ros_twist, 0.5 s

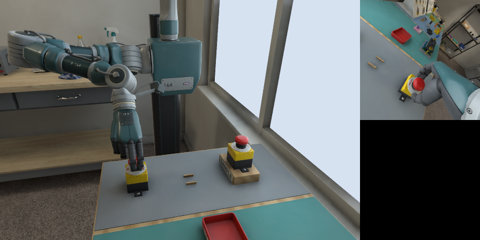R 473 -179 87, -1 -1 -100, 100 3 -1, 48, tips 15 15 124, 24 78 126, 6 78 125, -10 41 63, -21 38 58. Base. Camera 1019 -175 465, -88 19 -44, 22 98 0

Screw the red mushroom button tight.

twist: {linear: {x: 0.002, y: 0.001, z: 0.001}, angular: {x: 0.02, y: -0.01, z: 1.48}}
gripper: {position: 0.047}
thumb: {thumb_x: 0.000, thumb_y: 0.000, thumb_z: 0.000}
index: {index_x: 0.000, index_y: 0.000, index_z: 0.000}
middle: {middle_x: 0.000, middle_y: 0.000, middle_z: 0.000}
ring: {ring_x: 0.000, ring_y: 0.000, ring_z: 0.005}
little: {little_x: -0.001, little_y: 0.000, little_z: 0.002}
cmd_vel: {linear: {x: 0.000, y: 0.000}, angular: {z: 0.000}}
